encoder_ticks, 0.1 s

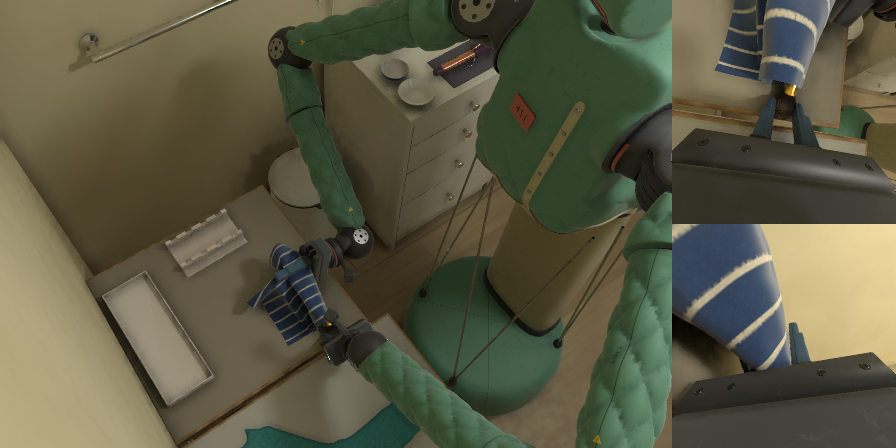R joints 41 50 -95 118 -62 -82 21, 637 -177 894, 99 1 14, -14 -1 99, 16. L joints 78 36 -119 112 70 -24 -8, 591 -26 816, 0 -61 -79, -100 0 0, 24. Torso joints 797. Base. Camera 908 455 2224, -29 -44 -85, -84 55 0
2512,2612,967,3395,1338,1113,2282,16,2935,2454,697,3326,2844,1771,1952,24,797,0,0,2048

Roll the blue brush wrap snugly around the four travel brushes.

2512,2612,967,3396,1339,1113,2282,13,2938,2454,699,3331,2833,1757,1965,21,797,0,0,2048
